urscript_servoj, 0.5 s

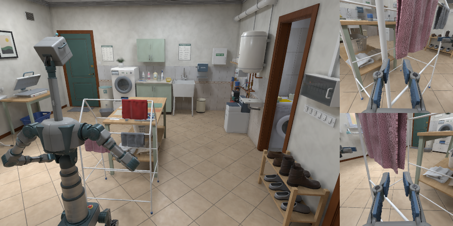R joints -1 47 -35 96 -1 29 -146, 434 -181 742, 67 74 -1, 74 -67 0, 28. L joints -4 46 -27 94 -11 33 -136, 439 212 749, 67 -74 0, -74 -67 -1, 28. Torso joints 322. Base. Camera -1154 -831 1711, 94 6 -32, 7 -100 0
servoj([-0.0175, 0.8155, -0.6159, 1.6738, -0.0110, 0.5017, -2.5532]) # right
rq_move(180) # right
servoj([-0.0728, 0.8027, -0.4744, 1.6439, -0.1873, 0.5774, -2.3817]) # left
rq_move(181) # left
set_torso([0.322])
set_base([0.000, 0.000, 0.0000])

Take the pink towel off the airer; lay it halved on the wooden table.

servoj([0.1451, 0.7540, -0.7388, 1.5352, -0.0719, 0.5573, -2.4777]) # right
rq_move(188) # right
